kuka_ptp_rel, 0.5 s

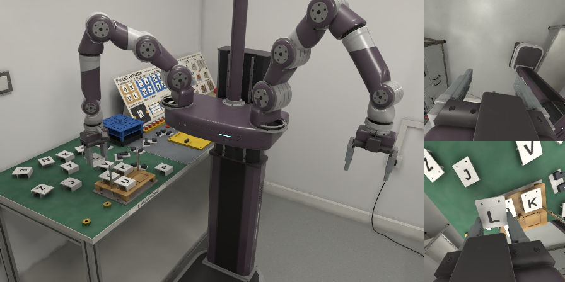R joints 42 45 8 123 5 4 54, 294 -399 141, 1 0 -100, -98 19 -1, 52. L joints 72 19 7 113 0 41 -72, 174 528 324, 0 0 -100, 0 -100 0, 94. Torso joints 848. Base. Camera 1167 547 817, -80 -42 -43, -48 88 4

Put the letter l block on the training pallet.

R: PTP_REL {A1 -1.44, A2 -9.62, A3 11.78, A4 14.20, A5 -5.08, A6 -16.24, A7 -3.53}
R: GRIP(42.3)
L: PTP_REL {A1 0.02, A2 0.38, A3 -1.65, A4 0.63, A5 0.01, A6 0.65, A7 -0.02}
SET_torso({t1 -4.2})
